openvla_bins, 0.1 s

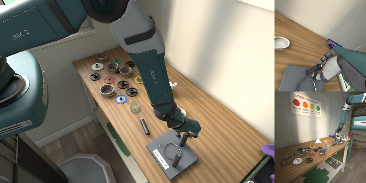R 201 186 674, -1 69 72, 100 -1 2, 18, tips 15 23 124, 15 70 125, 6 43 74. Camera 718, 0 -69 -72

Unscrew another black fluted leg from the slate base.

128 128 128 128 128 128 46 128 128 128 128 128 128 128 128 129
